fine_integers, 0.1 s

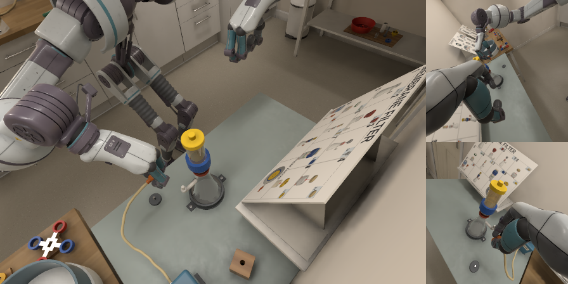R 541 -506 1035, -2 7 -100, 98 20 0, 6, tips 22 45 153, 30 69 154, 6 73 154. L 602 -121 1137, 0 1 -100, 18 98 1, 20, tips 24 -30 133, 25 -87 135, 9 -54 93. Camera 848 -641 1525, -37 47 -80, 86 51 -9
54124,-50626,103492,-19453,-23889,-686,558,2201,4510,15272,2972,6873,15388,559,7343,15423,60218,-12123,113693,-2783,-31272,-99,2049,2433,-2953,13324,2514,-8671,13491,856,-5412,9296

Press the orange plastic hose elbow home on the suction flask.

56107,-50056,104040,-19303,-24114,-694,0,2258,5373,14993,2990,6516,15238,625,6766,15146,60231,-12113,113690,-2784,-31269,-86,2052,2438,-2974,13324,2489,-8674,13483,858,-5413,9241
